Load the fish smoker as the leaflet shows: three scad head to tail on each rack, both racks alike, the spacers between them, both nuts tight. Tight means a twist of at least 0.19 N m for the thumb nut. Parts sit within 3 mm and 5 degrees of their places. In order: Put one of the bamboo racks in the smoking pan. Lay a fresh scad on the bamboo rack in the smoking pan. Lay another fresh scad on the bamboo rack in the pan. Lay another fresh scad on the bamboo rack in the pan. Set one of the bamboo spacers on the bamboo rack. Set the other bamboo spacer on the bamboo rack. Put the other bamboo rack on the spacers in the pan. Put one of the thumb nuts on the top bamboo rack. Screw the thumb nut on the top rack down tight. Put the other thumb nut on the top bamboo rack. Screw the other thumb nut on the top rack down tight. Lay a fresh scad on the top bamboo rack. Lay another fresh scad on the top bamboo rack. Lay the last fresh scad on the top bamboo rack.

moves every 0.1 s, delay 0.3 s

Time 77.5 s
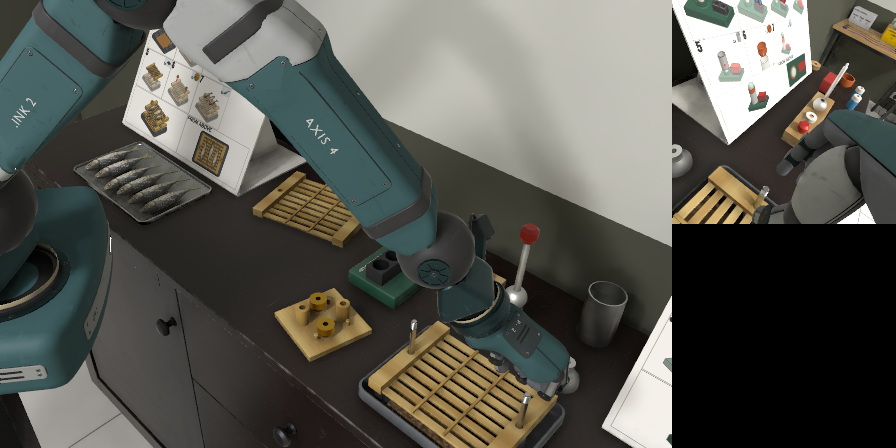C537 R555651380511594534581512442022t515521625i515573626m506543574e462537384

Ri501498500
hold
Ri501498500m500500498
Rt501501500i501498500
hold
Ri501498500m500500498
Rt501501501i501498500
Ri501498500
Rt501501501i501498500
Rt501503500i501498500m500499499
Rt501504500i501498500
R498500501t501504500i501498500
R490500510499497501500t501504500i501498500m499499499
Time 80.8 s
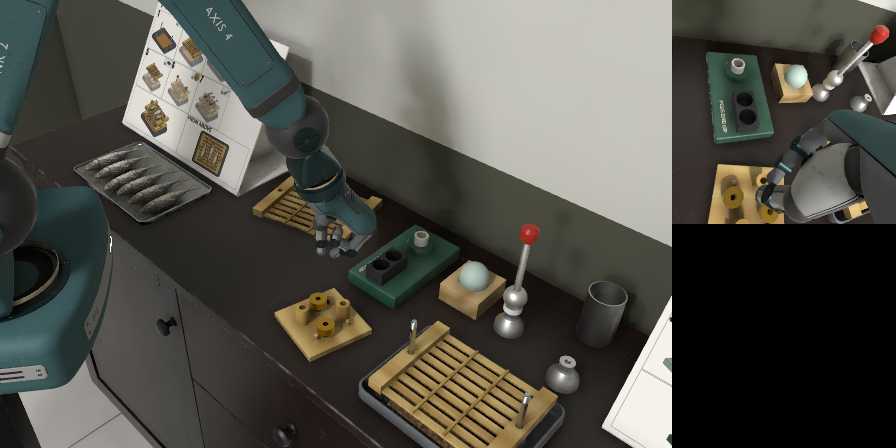C537 R494652440464593511593535506000t522537625i521554624m505540564e438523406

R462505541498488505500i499498499
R463505540498489505500
R463505540498489504500
R463505540497488504500i500498500
R464505539497488504500
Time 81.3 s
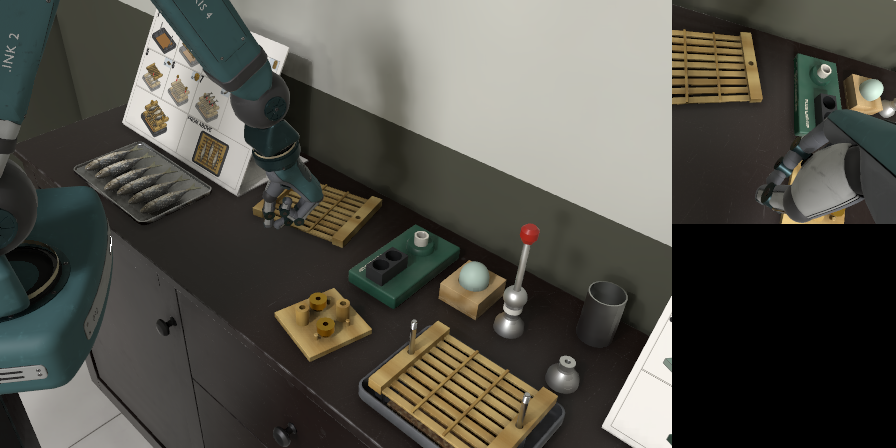C537 R473654460455589498586544525000t522537625i521551622m505540564e434523416

R466506538497489503500
R467507538497489503500i500497499
R468507536497489503500
R468506534497490502500i500498499
R469506532497491502500
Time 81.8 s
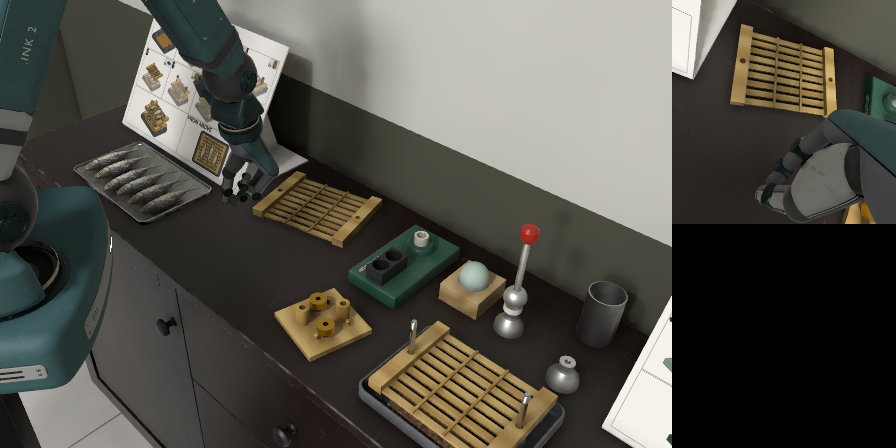C537 R454657479451586482576551541000t522537625i521550622m505540564e430527428

R471506531496490502500
R473506530496490502500
R474506528497491501500
R474506525498492501500
R476505522498493501500
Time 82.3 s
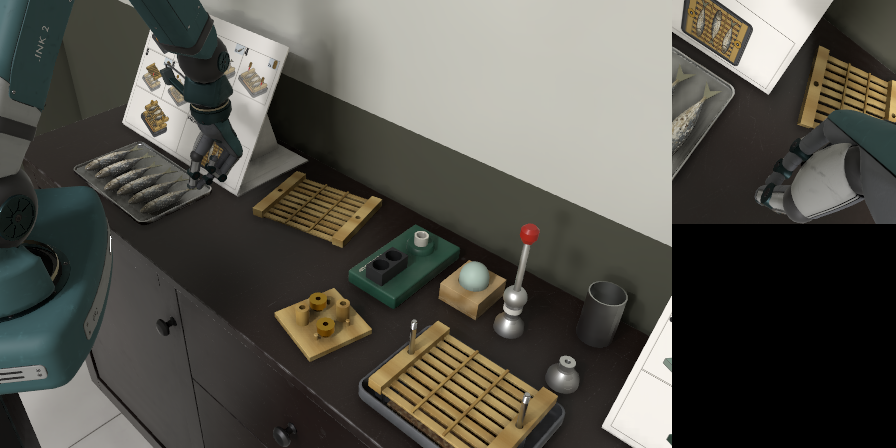C537 R438660495453582466564558550000t522536625i521549622m505540564e426534442

R486503513498496501500
R496501504
hold
R500499499501500500500
R500500500
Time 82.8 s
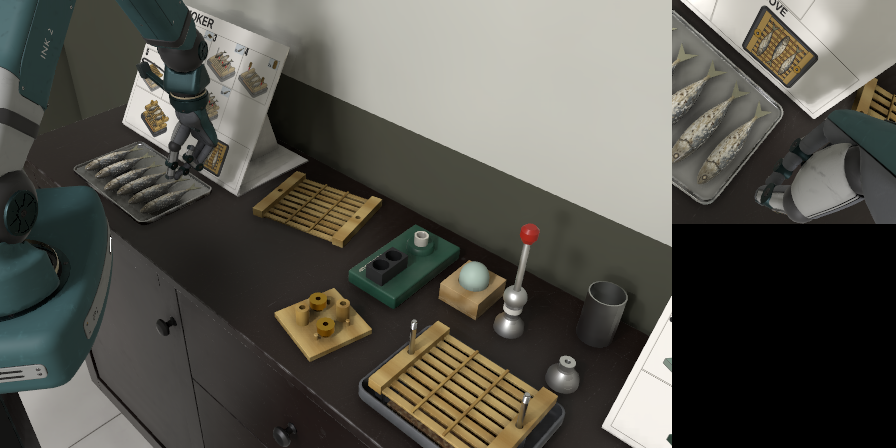C537 R429663504456579458558561554000t522536625i521549622m505540564e422539449

hold
hold
hold
R497507503t509500500
R494514506500499500500
R493518509t509500499
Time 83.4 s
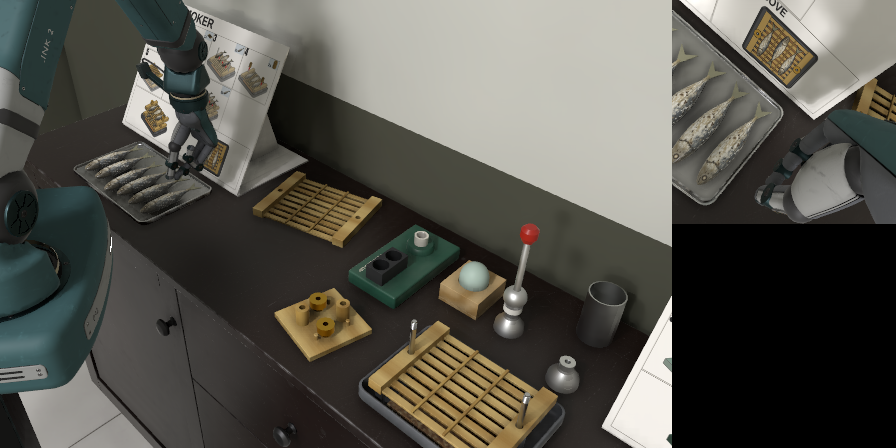C537 R429663504456580459558560555000t522536625i521549622m505540564e422539449

R493520510500499500500t507500499
R494519509500498500500t507500499
R495516507t506500500
R496509504t505500500
R498503501t505500499
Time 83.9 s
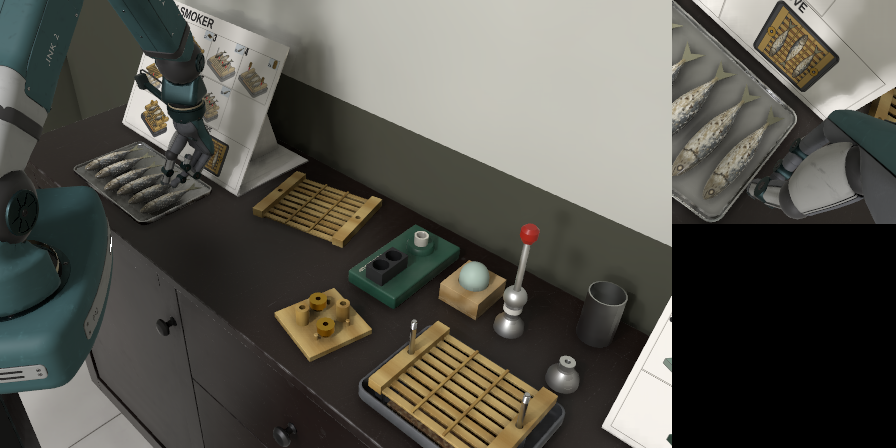C537 R425671508457580457557561555000t533536624i521548622m505540564e421546456

Rt506500499
Rt506500499
Rt499501500
Rt505501498
Rt506501498
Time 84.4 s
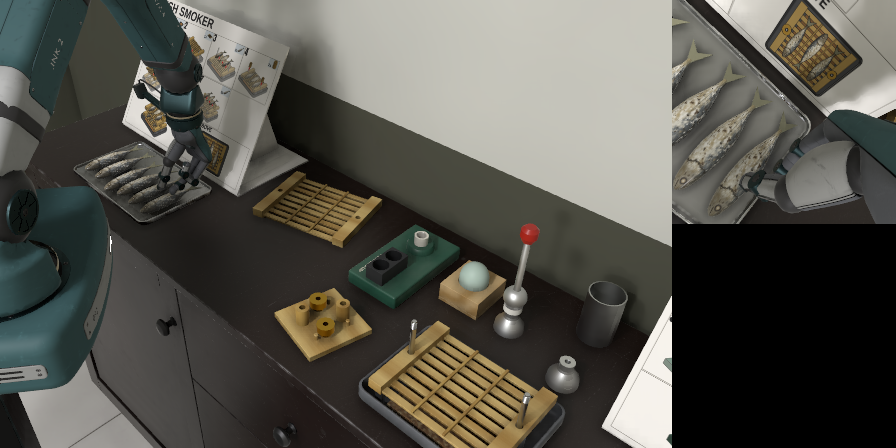C537 R424675510457580457557560556000t542536623i521548622m505540564e421548457

hold
Rt505500499
Rt505501499
Rt505501498
Rt505501498
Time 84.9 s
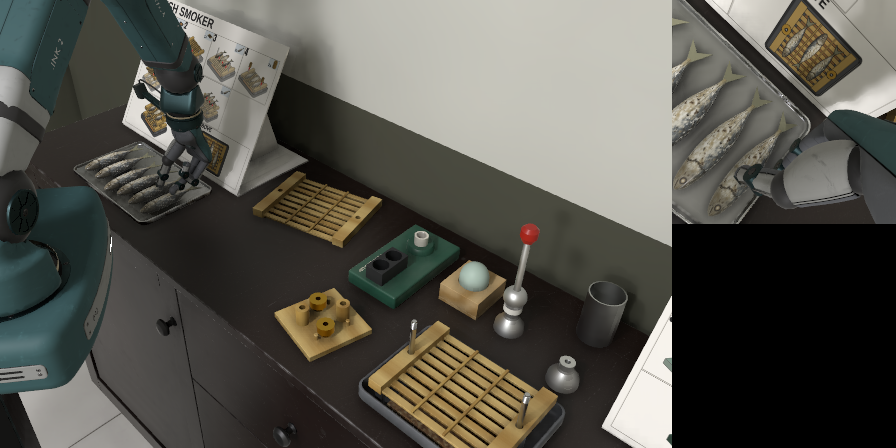C537 R424675510457580457557560556000t549537621i521548622m505540564e421548457

Rt505501498
Rt505500498
Rt505500498
Rt505500498
Rt505501498
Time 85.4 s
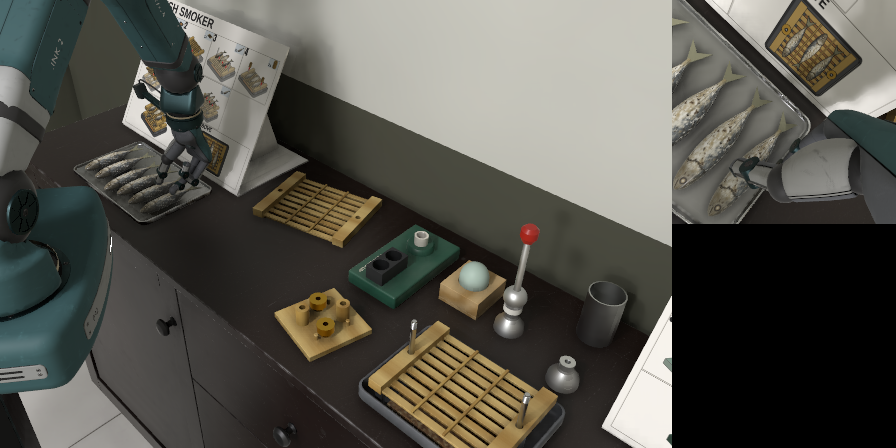C537 R424675510457580457557560556000t557538619i521548622m505540564e421548457

Rt505501498
Rt505501497
Rt504501497
hold
hold
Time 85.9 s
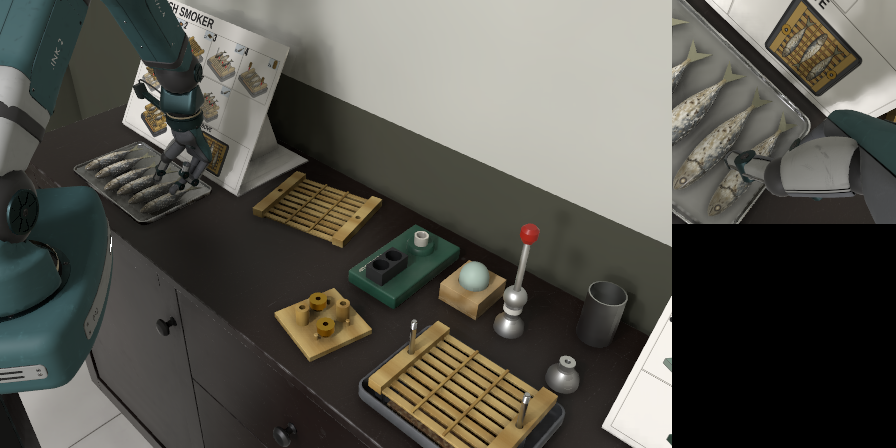C537 R424675510457580457557560556000t565539616i521548622m505540564e421548457

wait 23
Rt496500503i500496497
hold
Rt496500502i500496497
Rt499499500
hold
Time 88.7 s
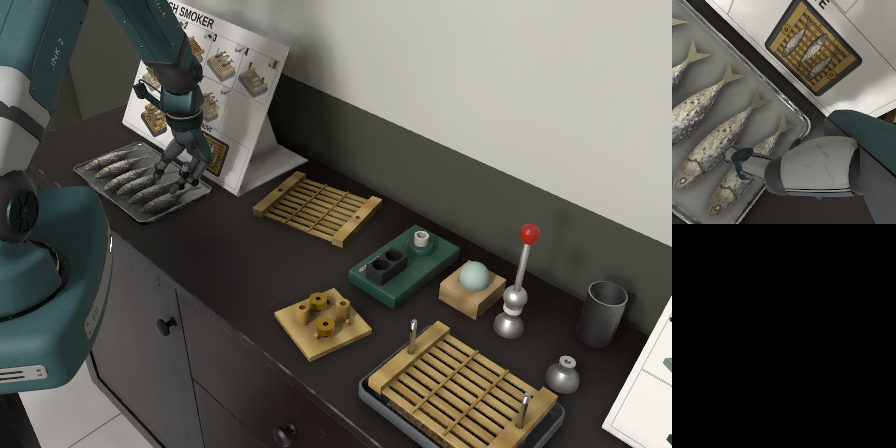C537 R424675510457580457557560556000t565539615i521545619m505540564e421548457

hold
Rt499500500
hold
hold
Rt500501500
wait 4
R500503500t501499500
R500507500
R500509499
R500510499t501499500
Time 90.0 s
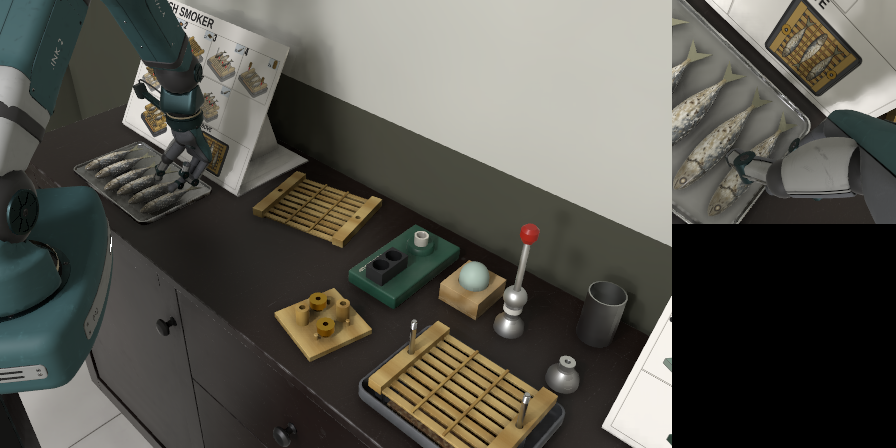C537 R424675510457580457557560556000t563539615i521543618m505540564e421548458

R500509499
R500509499
R500509499t501499500
R500508500
hold
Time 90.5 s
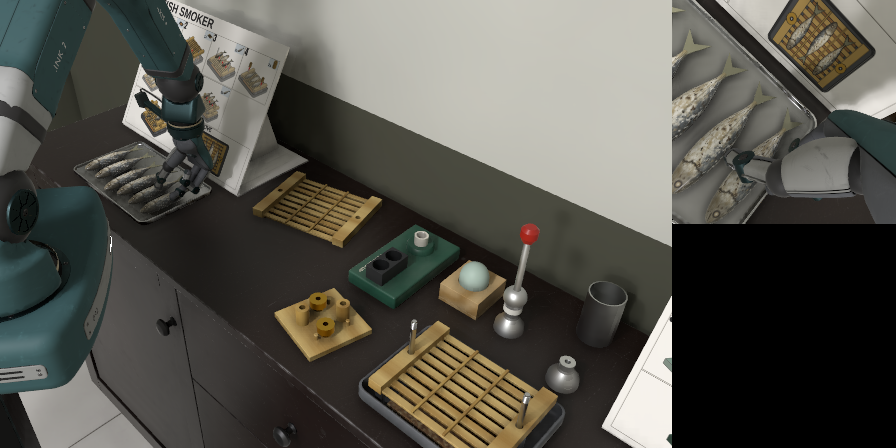C537 R424680509457580457557560556000t565538615i521543618m505540564e421551460

R500501500t501499500
hold
hold
R499501500t501499500
R499502500
Rt501499500
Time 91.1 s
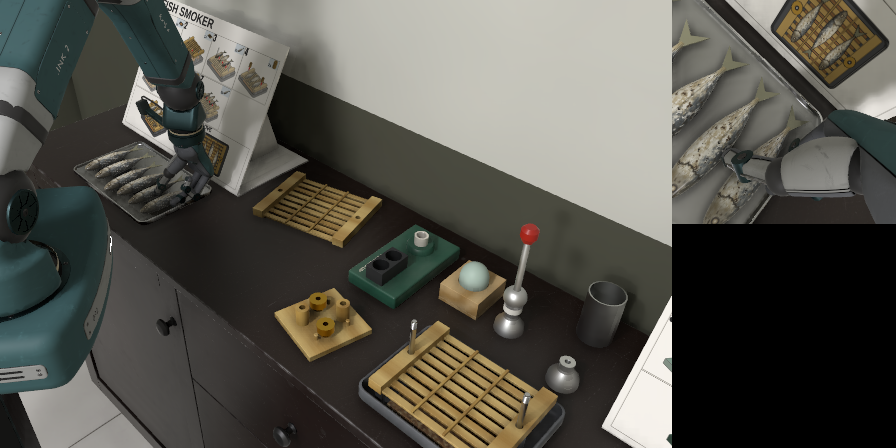C537 R424682509457580457557560556000t566537615i521543618m505540564e422552461

Rt501499500
Rt501499500
Rt501499500
Rt491497505
hold
Rt491497505
Rt491497504
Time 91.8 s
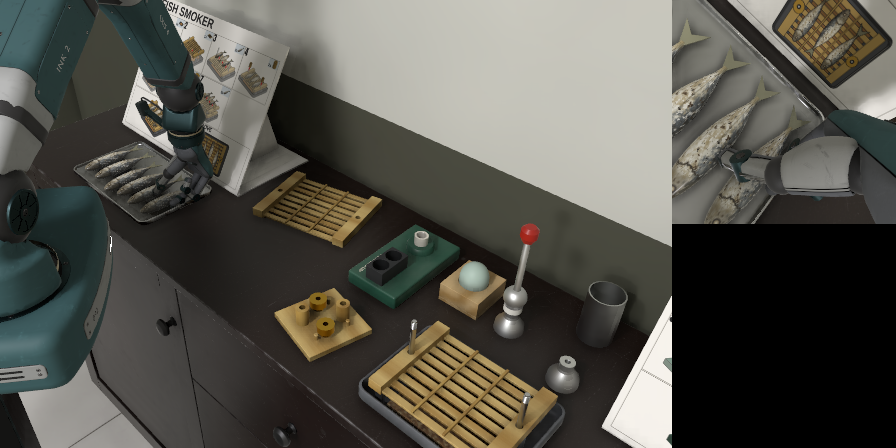C537 R424683509457580457557560556000t568535615i521543618m505540564e421553461

Rt491497504
Rt490495504
Rt490494503
Rt490494503i500500499
Rt490494502
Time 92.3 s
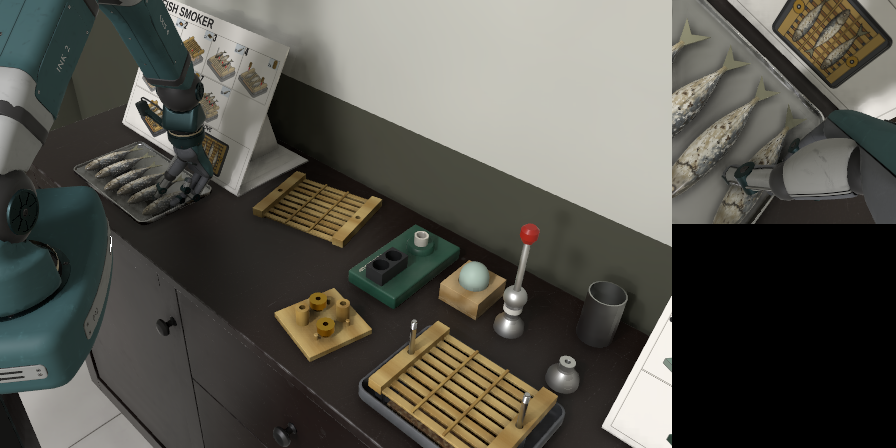C537 R424683509457580457557560556000t554528623i521543618m505540564e421553461

R500501499500499500500t490496502
Rt490499502
R500500500t490508502
hold
hold
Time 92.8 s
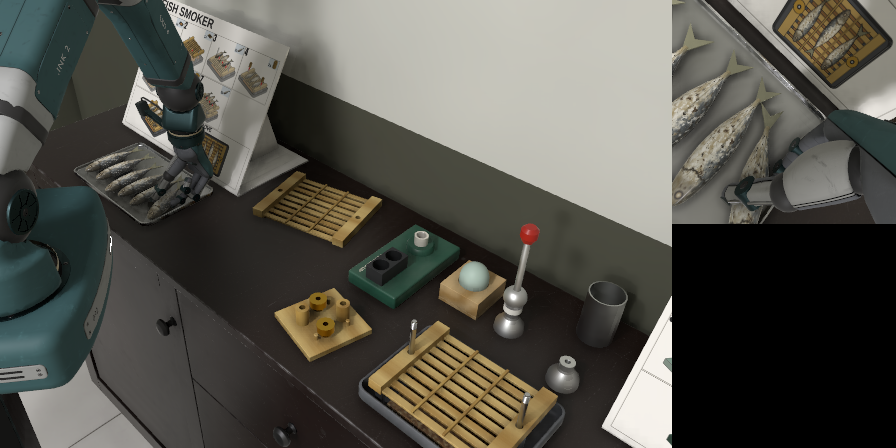C537 R424683509458580457556560556009t545518625i521544618m505540564e421553461

Rt497512500i499497500
Rt499513499
Rt500512499
Rt501511499i500495498
Rt499509499i500496497
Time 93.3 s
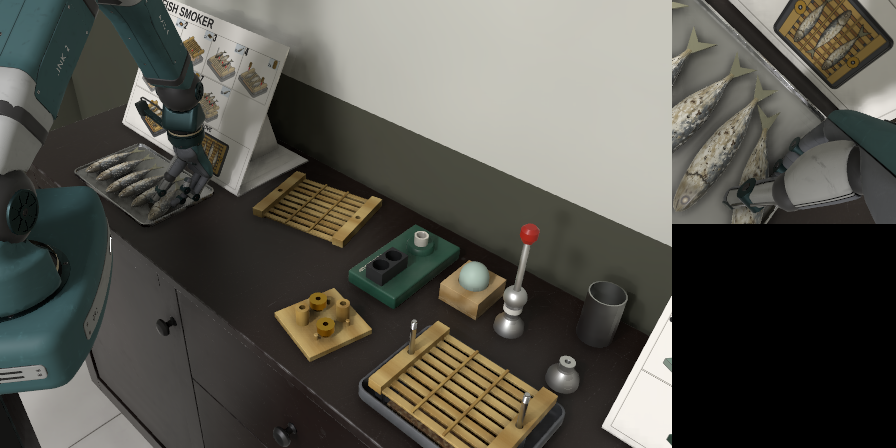C537 R424683510458580457556560556008t544520626i520545619m505540564e421553461

Rt496507500i500498498
hold
hold
hold
R500499500
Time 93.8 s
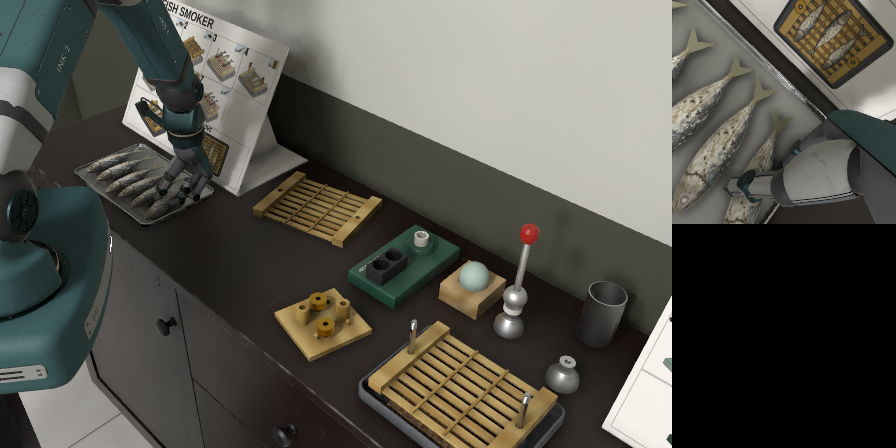C537 R424683510458580457556560556001t549526624i520543618m505540564e421553461

R500497499
R500496499
R500495500
R500495500
R500495500
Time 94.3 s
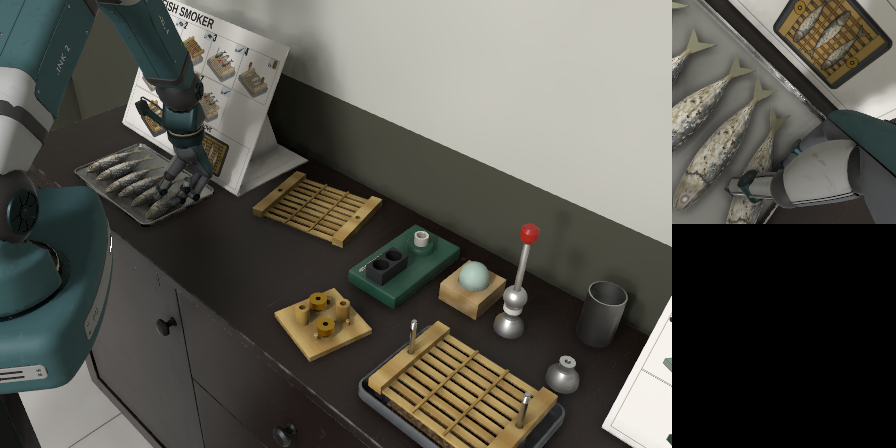C537 R424682509458580457556560556001t548526624i520544618m505540564e421552461

R500495500
R500496500
hold
hold
hold
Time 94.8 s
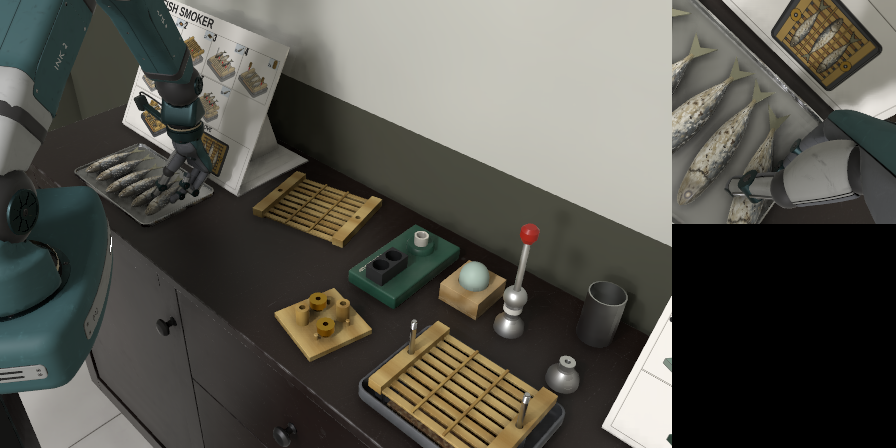C537 R424680509458580457556560556001t548526624i520544619m505540564e421551460

R503491497
R505483494
R507482491500501500500
R509484489
R512487487500501500500
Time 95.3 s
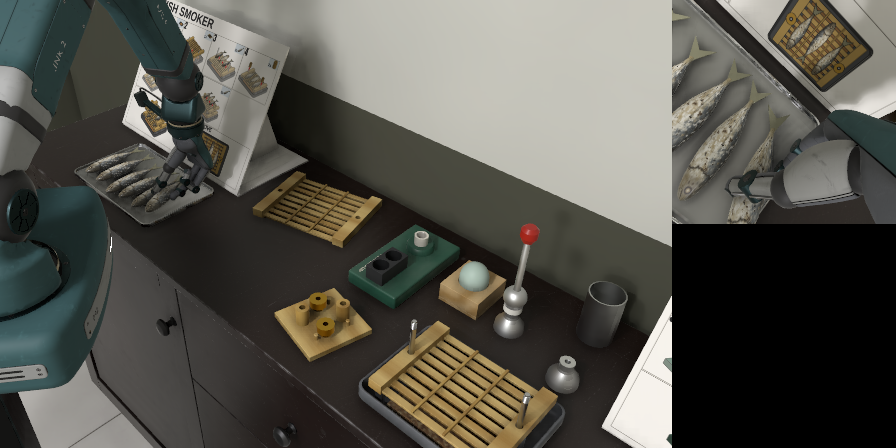C537 R425676508458580457556560557001t548526624i520544619m505540564e421548457

R515489484500502500500
R518490482
R519491482499501500500
R519491482499502500500
R519491481500502500500
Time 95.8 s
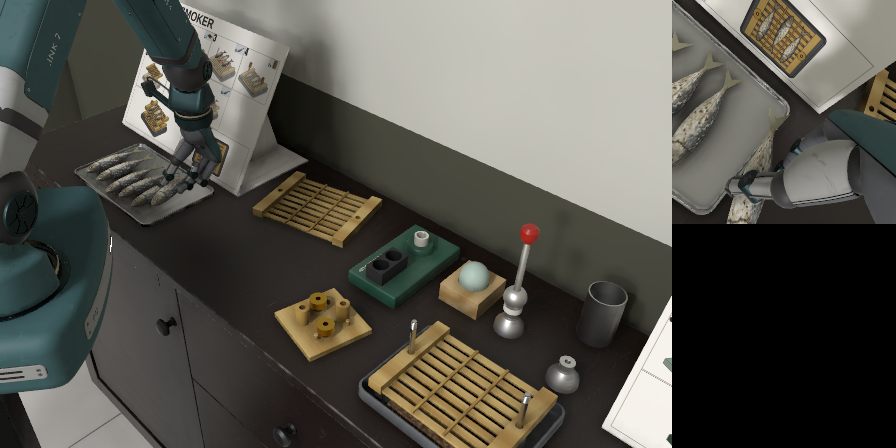C537 R432669500457580459558560555001t548526624i520544619m505540564e425541450

R520491480500502500500
R521491480500502500500
R522491480500502500500
R522490480500502500500
R523491478499502500500
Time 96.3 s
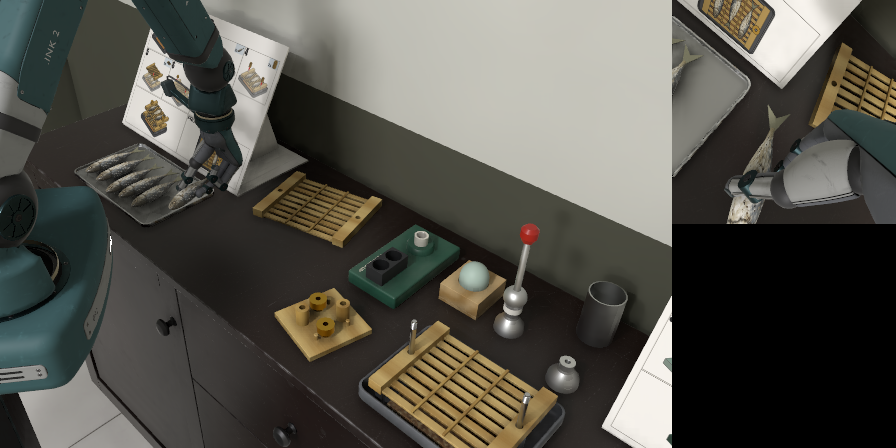C537 R443664490455580460560560553001t548526624i520544619m505540564e429536442

R523492476499502500500
R524494476500502500500
R524496477500502500500
R524497475500503500500
R524496475500503500500
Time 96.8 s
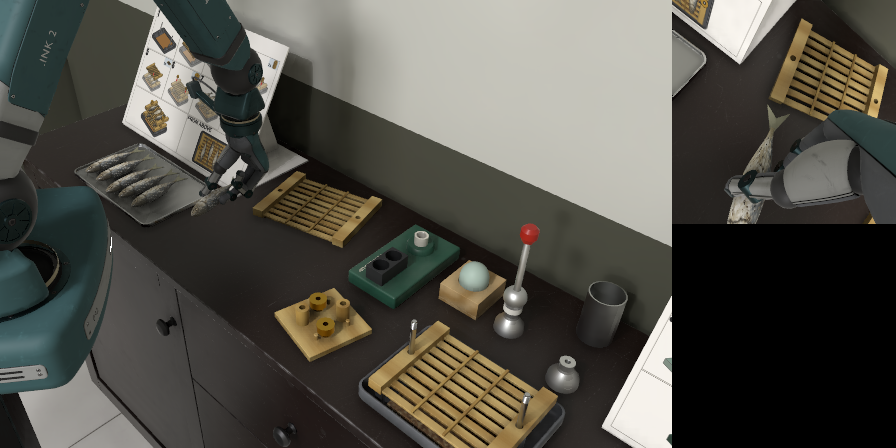C537 R456660478453580462562560550001t548526624i520544619m505540564e434532434

R525496475500502500500
R525497475500502500500
R524498475500502500500
R524498475500502500500
R524498474500503500500
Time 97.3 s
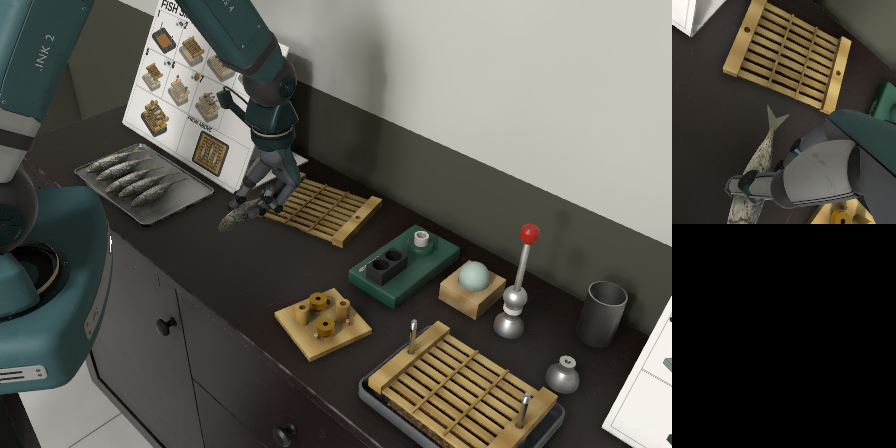C537 R470658464452580465565560547001t548526624i520544619m505540564e440530426

R524497474500503500500
R524497474500502500500
R525497475500502500500
R525497475500503501500
R526497474500503501500
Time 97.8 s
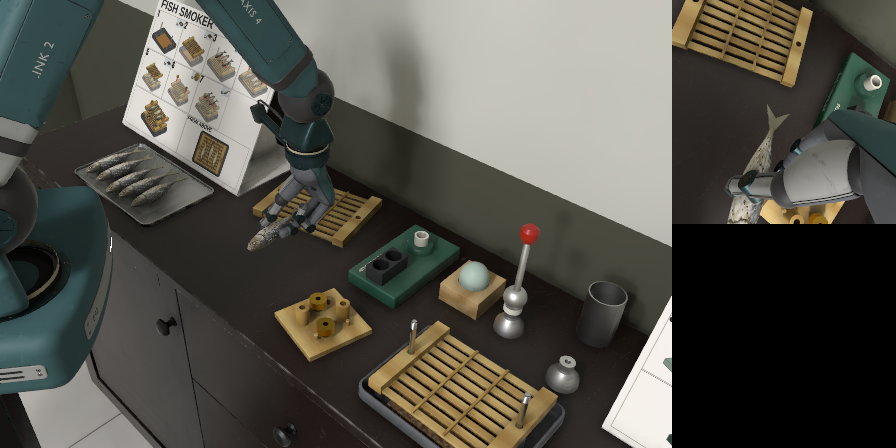C537 R483656450450580467567560544001t548526624i520544619m505540564e445530419

R525497474500502500500
R525496475500502500500
R524497476500502500500
R524497476500503500500
R525498476
